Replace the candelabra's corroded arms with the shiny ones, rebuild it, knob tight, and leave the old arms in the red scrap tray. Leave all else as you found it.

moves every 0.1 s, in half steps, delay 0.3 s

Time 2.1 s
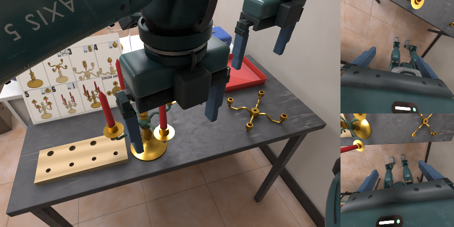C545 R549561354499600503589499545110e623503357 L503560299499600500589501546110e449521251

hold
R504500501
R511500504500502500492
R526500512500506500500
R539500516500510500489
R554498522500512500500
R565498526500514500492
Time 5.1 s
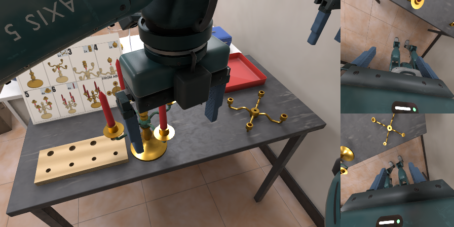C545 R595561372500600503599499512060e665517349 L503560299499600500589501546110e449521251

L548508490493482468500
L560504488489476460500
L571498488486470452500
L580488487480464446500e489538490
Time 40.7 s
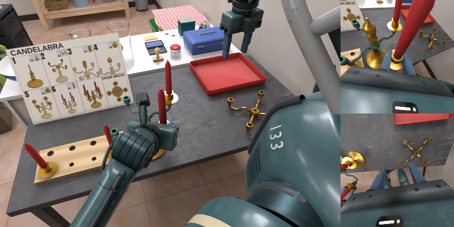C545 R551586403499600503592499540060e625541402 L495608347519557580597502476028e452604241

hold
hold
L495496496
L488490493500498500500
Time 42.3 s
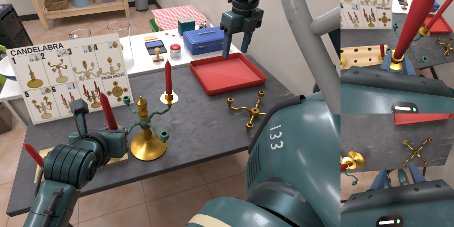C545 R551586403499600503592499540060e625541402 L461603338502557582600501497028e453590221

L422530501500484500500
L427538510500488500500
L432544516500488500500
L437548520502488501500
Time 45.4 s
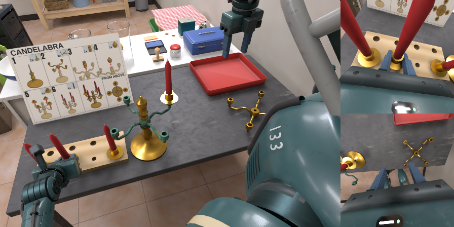C545 R551586403499600503592499540060e625542402 L414646345477557579596501527028e455607232

hold
hold
hold
hold
hold
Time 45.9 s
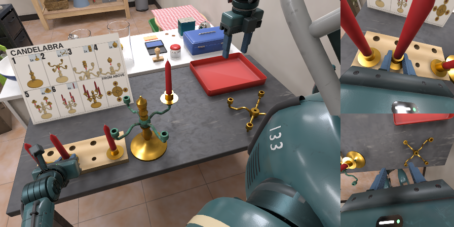C545 R551586403499600503592499540060e625542402 L413646345477557579596501527028e455607232

L501500498
hold
L501502498
L501504498
L500508500
L500510500
L500510500
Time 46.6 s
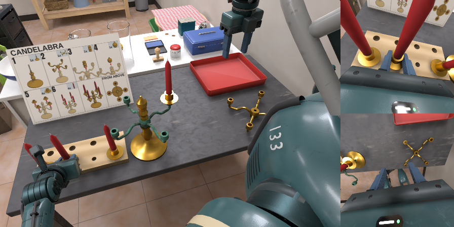C545 R551586403499600503592499540060e625542402 L414646344477557579596501527028e455607232

L501510498
L501508498
L500506500
L500508500
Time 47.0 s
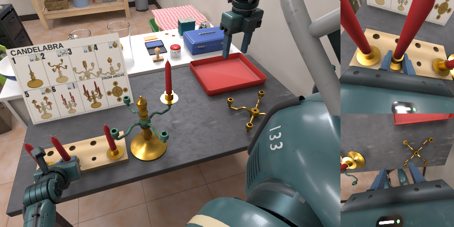C545 R551586403499600503592499540060e625542402 L413648344477557579596501527028e456607232

L500500500
hold
hold
hold
hold
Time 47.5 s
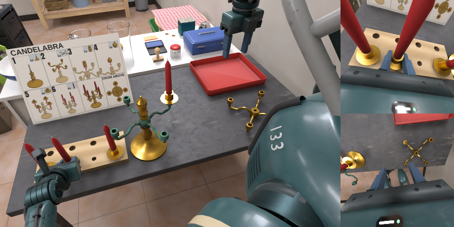C545 R551586403499600503592499540060e625542402 L414649344477557579596501527028e456608232

hold
L500500500500500500518
hold
hold
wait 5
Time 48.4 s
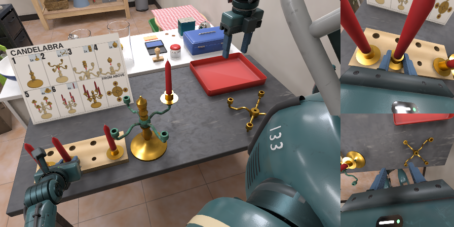C545 R551586403499600503592499540060e625542402 L414649344477557579596501527032e456608232

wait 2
L502500494
L505498486
L507496475
L511492466
L514488458
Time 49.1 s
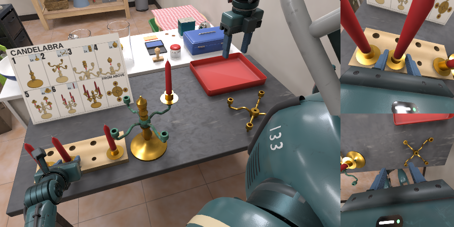C545 R551586403499600503592499540060e625542402 L414649344477557579596501527046e456607232

L521486456
L535472464500502500500
L548456476500506500500
L556446492500508500500
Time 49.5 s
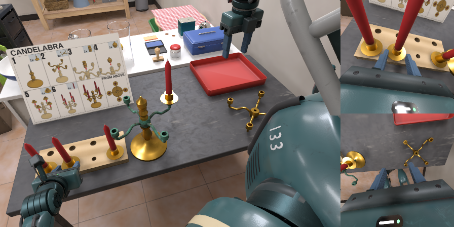C545 R551586403499600503592499540060e625542402 L416647337477557579596501527046e457604224

L561440506500508500500
L563438510498508499500
L562438512500508500500
L563440513500508500500
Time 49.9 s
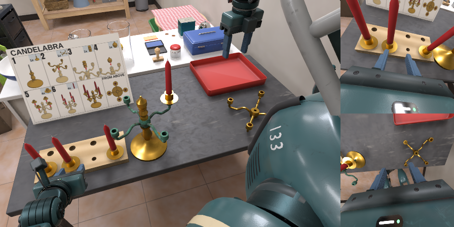C545 R551586403499600503592499540060e625542402 L426638331479557580597502524046e458597216

L563440513500508500500
L562440512500508500500
L565444514500508500500
L568450519500508500500
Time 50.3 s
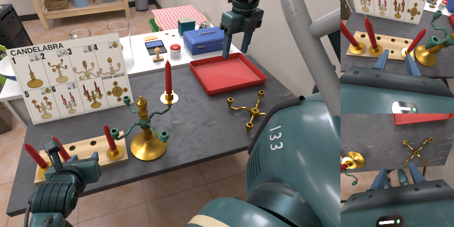C545 R551586403499600503592499540060e625542402 L440625334484557580598502518046e457594215

L573458523500506500500
L576470525501500498500
L577478528501492498500
L576486532500490500500
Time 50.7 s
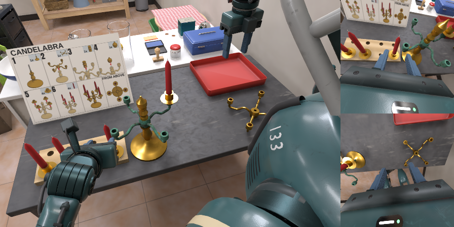C545 R551586403499600503592499540060e625542402 L454612337488557581599502513046e455594218

L576494535500490500500
L577500534500490500500
L577502534500488500500
L573506540500488500500
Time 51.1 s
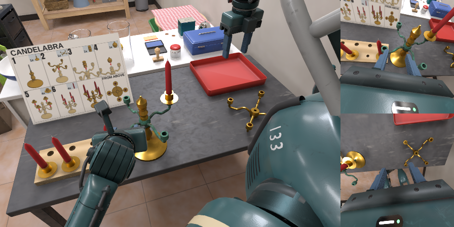C545 R551586403499600503592499540060e625542402 L471607343485557581599502517046e453604234

L568506546500488500500e531526614
L558508549498488499500
L547508551500486500500
L537510553500486500500
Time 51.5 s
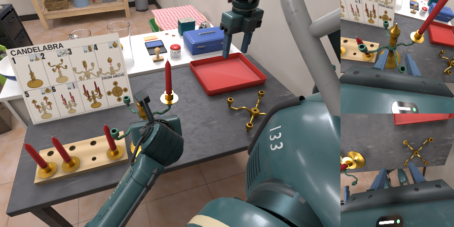C545 R551586403499600503592499540060e625542402 L486607350479557580597502524046e458614258

L531512556500486500500
L519512554500488500500
L510510553500490500500
L501508546
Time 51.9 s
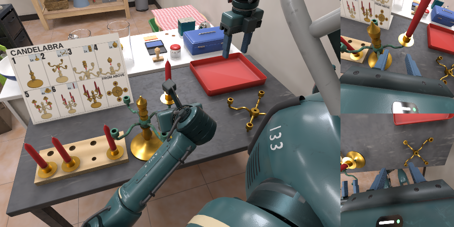C545 R551586403499600503592499540060e625541402 L498609363470557577594502535046e466618279

L494506538
L488504536500500500500
L486502535e498488513
L486502532
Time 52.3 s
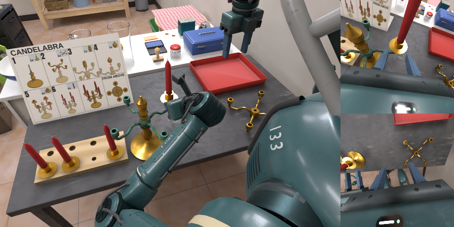C545 R551586403499600503592499540060e625542402 L501612374464557574591502542046e472618289

L488502526
L491500518
L496500512
hold
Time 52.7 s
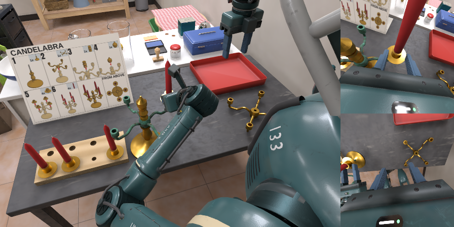C545 R551586403499600503592499540060e625542402 L498612382464557574591502542046e472616292

hold
hold
L497498498500500500496
L494498498500500500460
